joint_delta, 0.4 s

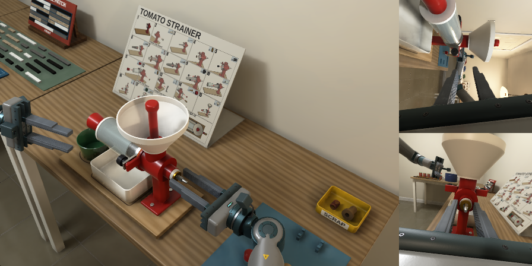R joints 31 32 -34 93 -55 60 -76, 587 -41 157, 0 100 0, 100 0 0, 38. L joints -10 76 -11 129 159 -28 4, 448 220 224, 36 -93 -8, 21 0 98, 36. Torso joints 704. Base. Camera 93 -508 888, 58 49 -65, 65 -76 2

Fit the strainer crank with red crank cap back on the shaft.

R556610470530443543582500 L499500500500500500500500 B500500500
